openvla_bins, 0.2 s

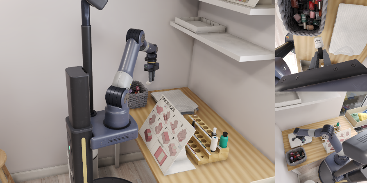R 102 -87 2003, 1 94 33, 74 -23 64, 15. Base. Camera 1034, 4 -90 -44

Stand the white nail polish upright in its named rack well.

148 135 107 115 151 136 27 128 128 128
